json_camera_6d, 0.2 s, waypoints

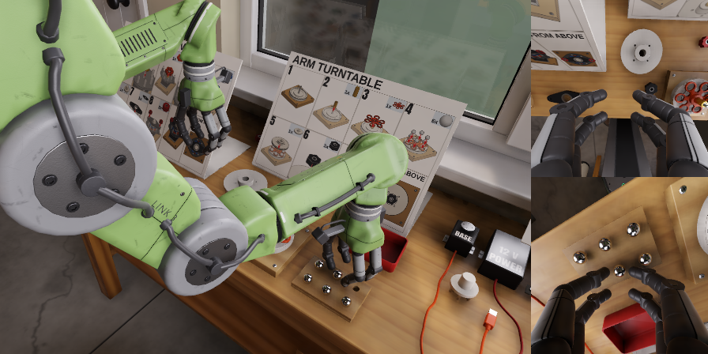R 152 172 733, -4 79 61, -47 -56 68, 26, tips 18 -21 147, 18 21 147, -18 21 147, -18 -21 147. L -134 -78 842, -5 79 62, 80 40 -44, 35, tips 19 26 147, 18 -26 147, -18 -26 147, -18 25 147. Base. Camera 1389, 4 -79 -62
{"right": {"position": [0.152, 0.172, 0.733], "rotation": [-0.879, 0.261, -0.398, -0.475, -0.556, 0.683], "gripper": 0.026, "thumb": [0.018, -0.021, 0.147], "index": [0.018, 0.021, 0.147], "middle": [-0.018, 0.021, 0.147], "ring": [-0.018, -0.021, 0.147]}, "left": {"position": [-0.134, -0.078, 0.842], "rotation": [0.592, -0.475, 0.651, 0.805, 0.396, -0.442], "gripper": 0.035, "thumb": [0.019, 0.026, 0.147], "index": [0.018, -0.026, 0.147], "middle": [-0.018, -0.026, 0.147], "ring": [-0.018, 0.025, 0.147]}, "base": [0.000, 0.000, 0.000]}

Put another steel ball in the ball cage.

{"right": {"position": [0.152, 0.174, 0.734], "rotation": [-0.878, 0.262, -0.401, -0.476, -0.557, 0.681], "gripper": 0.026, "thumb": [0.018, -0.021, 0.147], "index": [0.018, 0.021, 0.147], "middle": [-0.018, 0.021, 0.147], "ring": [-0.018, -0.021, 0.147]}, "left": {"position": [-0.134, -0.078, 0.842], "rotation": [0.592, -0.475, 0.651, 0.805, 0.396, -0.442], "gripper": 0.035, "thumb": [0.019, 0.026, 0.147], "index": [0.018, -0.026, 0.147], "middle": [-0.018, -0.026, 0.147], "ring": [-0.018, 0.026, 0.147]}, "base": [0.000, 0.000, 0.000]}
